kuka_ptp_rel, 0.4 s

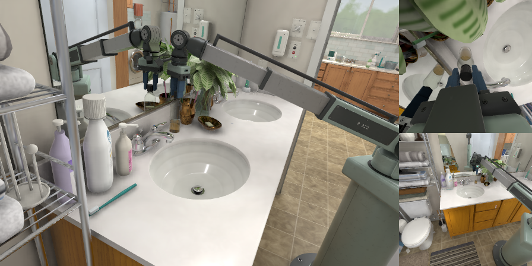R joints 29 106 233 233 0 -106 127, 861 -448 179, 0 0 -100, -40 92 0, 31. Camera 1122 523 480, -33 -84 -43, -94 32 11

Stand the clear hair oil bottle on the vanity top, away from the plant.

PTP_REL {A1 0.01, A2 0.00, A3 -0.1, A4 -0.1, A5 0.01, A6 0.01, A7 -3.24}
GRIP(35.4)
